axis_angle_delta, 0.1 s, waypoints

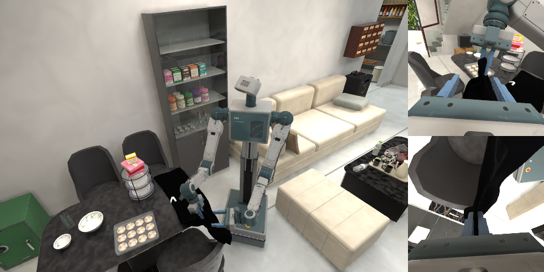R 728 -196 1075, 10 39 -91, -99 8 -8, 8. L 741 -118 1090, 13 -98 -18, -99 -13 0, 73. Camera 1448 114 2162, -79 -28 -55, -28 96 -8

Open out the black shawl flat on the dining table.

right position: -2.6 -2.5 2.0; rotation: 0.43 -0.04 -0.90 2.4; gripper: 0.4
left position: -1.4 4.6 0.8; rotation: -0.03 -0.73 0.68 0.4; gripper: 9.9
